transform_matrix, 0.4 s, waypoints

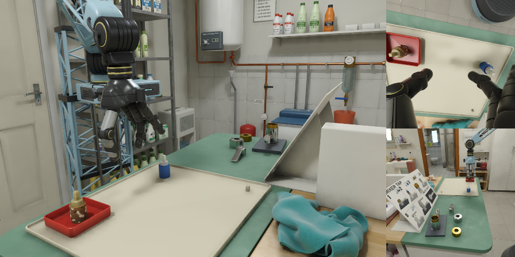R 726 -287 1000, -1 3 -100, -38 92 3, 76, tips 0 -51 175, 30 123 159, 0 48 178, -30 125 157. Camera 1378 -645 1216, -72 65 -23, 68 74 -2
matrix: -0.923 -0.383 -0.014 0.726 -0.384 0.923 0.025 -0.287 0.004 0.029 -1.000 1.000; gripper: 0.076; thumb: 0.000 -0.051 0.175; index: 0.030 0.123 0.159; middle: 0.000 0.048 0.178; ring: -0.030 0.125 0.157

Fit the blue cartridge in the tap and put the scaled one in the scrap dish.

matrix: -0.963 -0.268 -0.010 0.697 -0.268 0.963 0.038 -0.156 -0.001 0.039 -0.999 0.978; gripper: 0.077; index: 0.030 0.125 0.156; middle: 0.000 0.049 0.178
